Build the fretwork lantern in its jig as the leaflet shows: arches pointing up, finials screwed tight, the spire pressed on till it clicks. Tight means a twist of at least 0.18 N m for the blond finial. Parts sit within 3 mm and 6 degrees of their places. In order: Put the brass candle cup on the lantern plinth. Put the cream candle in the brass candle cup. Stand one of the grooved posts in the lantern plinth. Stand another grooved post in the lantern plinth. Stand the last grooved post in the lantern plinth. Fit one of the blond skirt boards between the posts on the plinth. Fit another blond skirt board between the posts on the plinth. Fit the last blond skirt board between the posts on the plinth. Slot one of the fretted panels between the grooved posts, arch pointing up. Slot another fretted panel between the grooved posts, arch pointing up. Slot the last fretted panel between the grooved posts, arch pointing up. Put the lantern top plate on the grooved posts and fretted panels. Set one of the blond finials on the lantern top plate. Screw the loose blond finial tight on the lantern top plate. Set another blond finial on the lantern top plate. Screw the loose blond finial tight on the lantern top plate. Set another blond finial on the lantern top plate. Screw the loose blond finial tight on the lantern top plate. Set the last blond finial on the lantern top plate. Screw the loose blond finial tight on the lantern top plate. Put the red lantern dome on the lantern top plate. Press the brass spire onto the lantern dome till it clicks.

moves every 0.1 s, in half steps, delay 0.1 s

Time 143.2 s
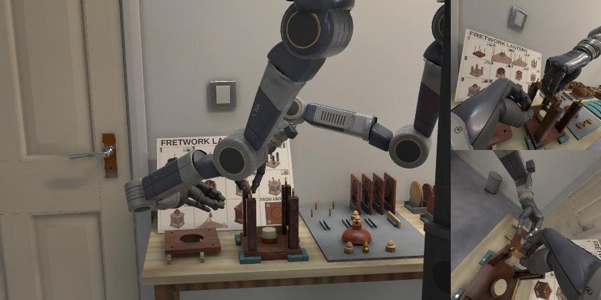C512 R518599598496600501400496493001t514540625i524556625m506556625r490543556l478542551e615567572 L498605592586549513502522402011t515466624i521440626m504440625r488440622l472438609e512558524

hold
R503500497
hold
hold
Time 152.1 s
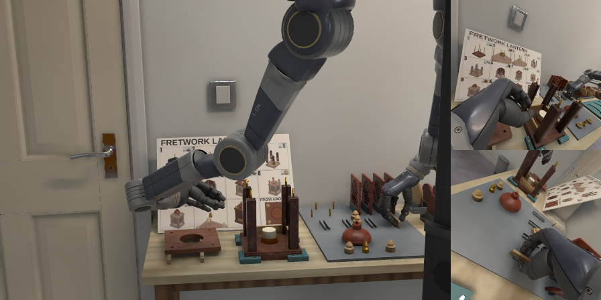C512 R628635638499600500400499495015t515532624i524561626m506562626r490540566l478539560e633569574 L498605592586549513502522402011t515466624i521440626m504440625r488440622l472438609e512558524

Rt500506499i500493499m500494499
Rt500505500i500494500m500494500
Rt500504500i500495500m500495500
R501500498t500498500i499501500m500495500
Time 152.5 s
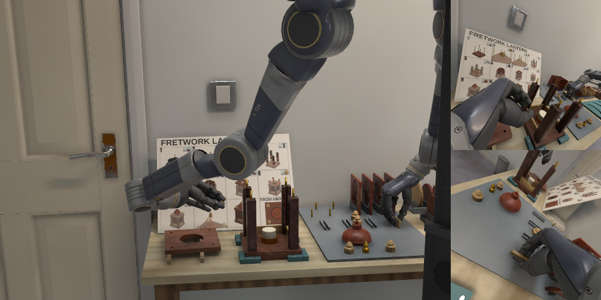C512 R628635638499600500400499495004t515536625i525554626m506555626r490540566l478539560e633569574 L498605592586549513502522402011t515466624i521440626m504440625r488440622l472438609e512558524

Rt500505498i499496498m500498498
Rt501512496i498493497m500496497r500500497l501501498
Rt502519494i498491497m500494496
Rt502518494i498491497r500500497l501501497
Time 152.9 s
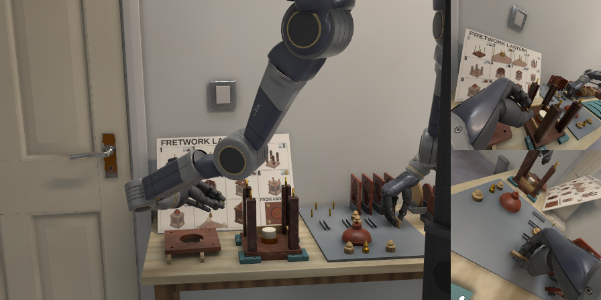C512 R628635638499600500400499495002t515537624i524554626m506554625r490540565l479539558e633569574 L498605592586549513502522402011t515466624i521440626m504440625r488440622l472438609e512558524

Ri497490496m499493496r500500497
Rr500500497l500500498
Rt501516494r500500497l500500498
Rr500500497l500500498
hold
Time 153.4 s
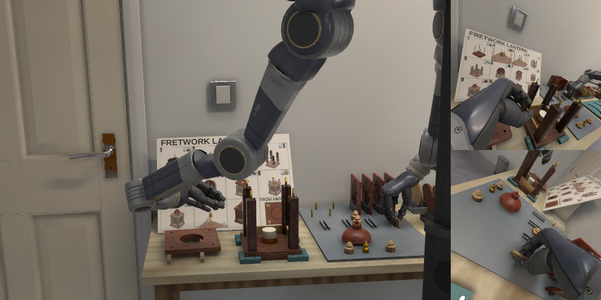C512 R628635638499600500400499495001t515538624i523554626m506554625r490540560l479540555e633569574 L498605592586549513502522402011t515466624i521440626m504440625r488440622l472438609e512558524

R500490497t502516494r500501497l500501498
R498474496500502500500
R483462489500508500500
R460458476500518500500r500501499l500501498
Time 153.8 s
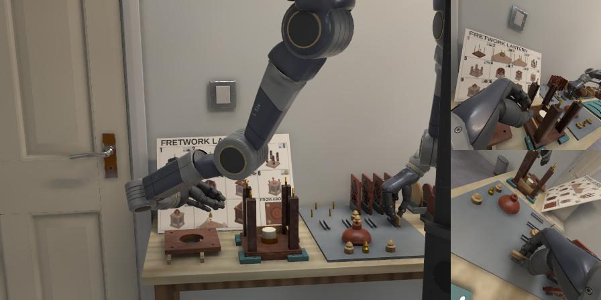C512 R627631637499600500400499498001t515538624i523554626m506554625r490541557l478541553e632570571 L498605593586549513502522402011t515466624i521440626m504440625r488440622l472438609e512558524

R437458466500526500500
R424458460502532501500
R420458456503536503500m500493497r499501499
R418462457503538503500
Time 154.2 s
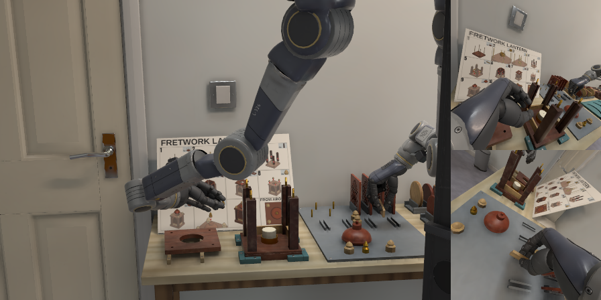C512 R611622629500600501402499521001t515538624i523554626m506554625r490542556l478542551e633571552 L498605592586549513502522402011t515466624i521440626m504440625r488440622l472438609e512558524

R420464459500536503500
R421462460500536503500
R420462461502538501500
R419462460502538501500
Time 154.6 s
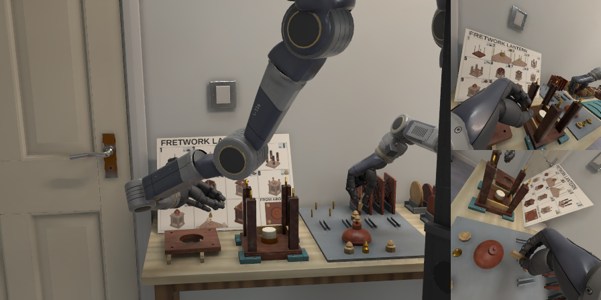C512 R594614621499600502412499547001t515538624i523554626m506555625r490542556l478542551e640569537 L498605592586549513502522402011t515466624i521440626m504440625r488440622l472438609e511558524

R418462457502536504500
R420460456502536504500
R421460454500536503500
R420460456500538503500
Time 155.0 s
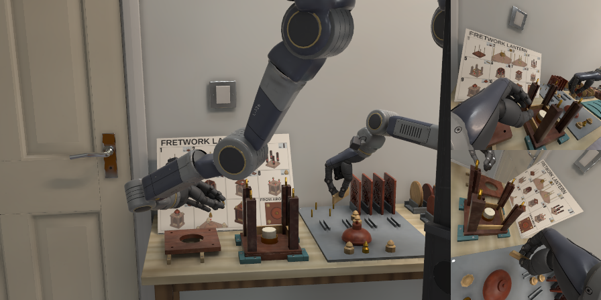C512 R575605611499600503427497568001t515538624i523554626m506555625r490542556l478542551e645568535 L498605592586549513502522402011t515466624i521440626m504440625r488440622l472438609e511558524

R418462457502538501500
R420462461502538501500
R419462463502538501500
R417460462500538503500
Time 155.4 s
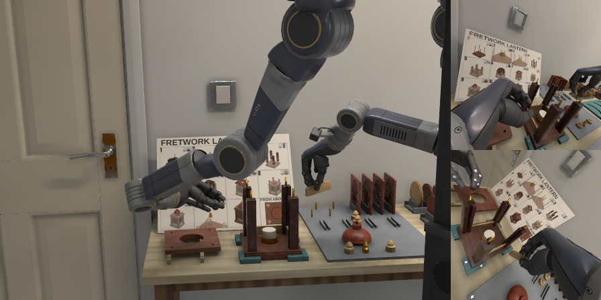C512 R557597603499600505449495586001t515538624i523554626m506555625r490542556l478542551e641571549 L498605592586549513502522402011t515466624i521440626m504440625r488440622l472438609e511558524

R419460460500536503500
R420462461502536501500
R421468460502536501500
R426476461500536503500
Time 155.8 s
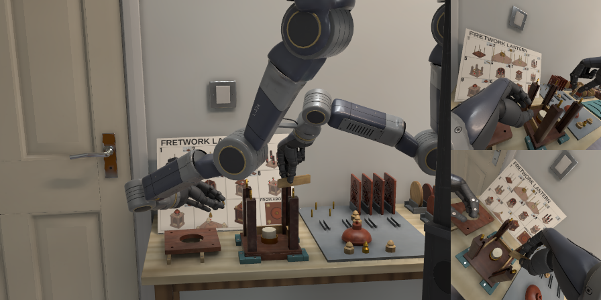C512 R539589594499600507474493596001t515538624i523554626m506555625r490542556l478542551e620568571 L498605592586549513502522402011t515466624i521440626m504440625r488440622l472438609e512558524

R440490465499530502500
R458506475499520502500
R478522486500512500500
R494532495
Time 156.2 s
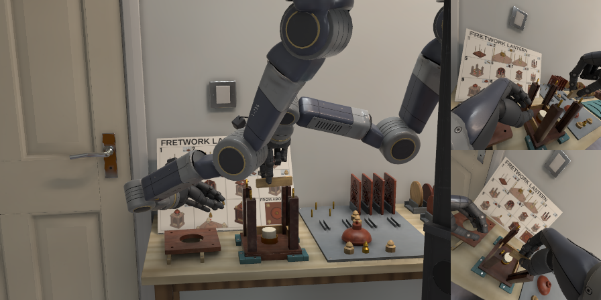C512 R529590589500600508491493599001t515538624i523554626m506555625r490542556l478542551e606563574 L498605592586549513502522402011t515466624i521440626m504440625r488440622l472438609e512558524

R501528498499500502500i499491497m500492496r500501500
R503514500
hold
hold
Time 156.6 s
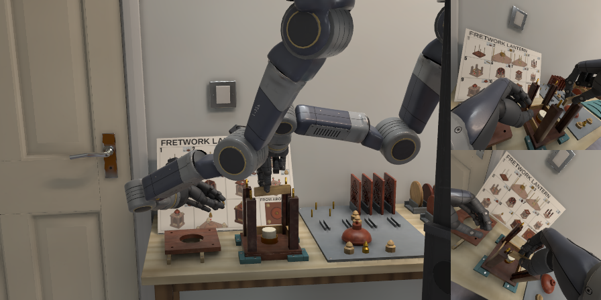C512 R528594589500600507491493599001t515538624i525553626m507555625r490543556l478542551e606563573 L498605592586549513502522402011t515466624i521440626m504440625r488440622l472438609e512558524

hold
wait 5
R504500501
hold
R506498500
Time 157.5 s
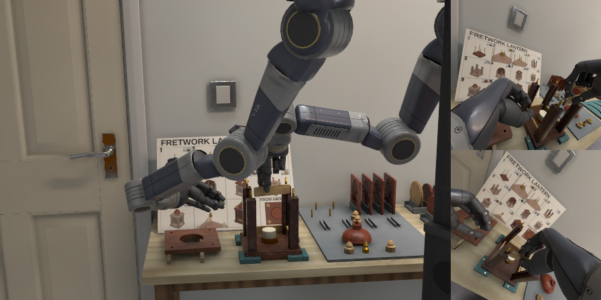C512 R528594589499600507491493599001t515538624i525553626m507555625r490543556l478542551e607564573 L498605592586549513502522402011t515466624i521440626m504440625r488440622l472438609e512558524

hold
hold
R503500500499504502500
R502502501496508505500
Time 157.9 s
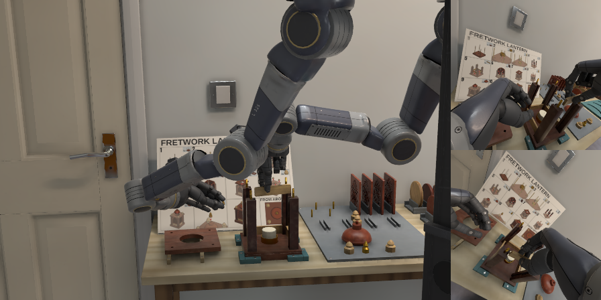C512 R529594589499600507491493599001t515538624i525553626m507555625r490543556l478542551e607564573 L498605592586549513502522402011t515466624i521440626m504440625r488440622l472438609e512558524

R502504501495510506500
R502504501493510505500
R502502501495508503500
R503500500497506503500t503516494i497492497m498491496
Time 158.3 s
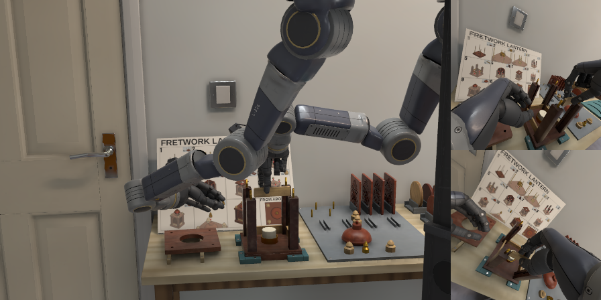C512 R528595589496600503498497600001t515538624i525553626m507555625r490543556l478542551e606564573 L498605592586549513502522402011t515466624i521440626m504440625r488440622l472438609e512558524

R503500500
hold
hold
Ri498491496m500493496
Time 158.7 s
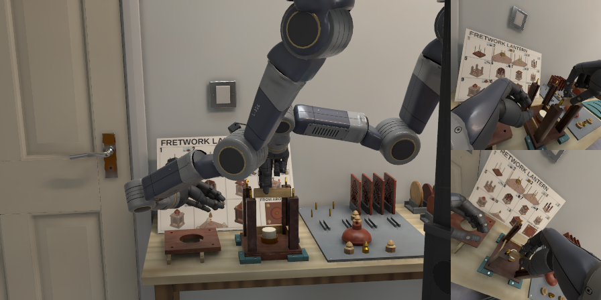C512 R528595589495600502500498600001t515538624i524554626m505554625r490543556l478542551e606564573 L498605592586549513502522402011t515466624i521440626m504440625r488440622l472438609e512558524

hold
hold
hold
R503500500500496500500
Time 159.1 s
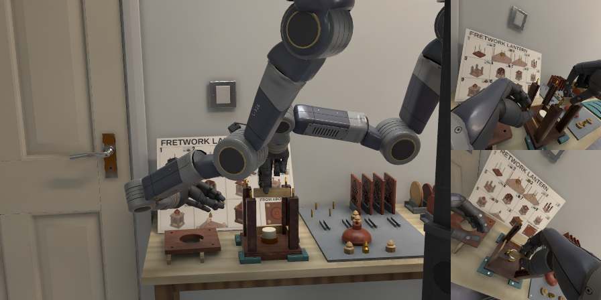C512 R528595589495600502500498600001t515538624i524554626m506554625r490543556l478542551e606564573 L498605592586549513502522402011t515466624i521440626m504440625r488440622l472438609e512558524

R501500498501490496500
R503502497501490496500
R504506498
R503508500
